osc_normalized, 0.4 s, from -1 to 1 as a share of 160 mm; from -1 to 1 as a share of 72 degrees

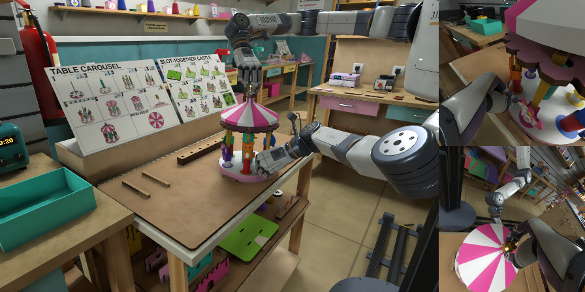R 531 -248 299, 0 0 -100, -28 96 0, 18, tips 14 27 124, 24 60 125, 6 60 125, -10 41 57, -22 41 52. L 501 -163 51, 20 -55 -81, -94 -33 -1, 0, tips 9 -50 121, 19 -45 123, 6 -45 63, -10 -43 56, -22 -42 51. Base. Camera 658 624 471, -2 -92 -39, -100 2 0

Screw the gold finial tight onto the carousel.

[0.012, -0.003, 0.000, 0.005, 0.003, -0.575, 0.94, 0.000, 0.000, 0.000, 0.000, 0.000, 0.000, 0.000, 0.000, 0.000, 0.001, 0.006, -0.004, 0.000, 0.000, 0.000, -0.001, -0.003, 0.005, 0.000, 0.000, 0.000, 1.00, 0.000, 0.000, 0.000, 0.000, 0.000, 0.000, 0.000, 0.000, 0.000, 0.000, 0.000, 0.000, 0.000, 0.000, 0.000, 0.000, 0.000, 0.000]
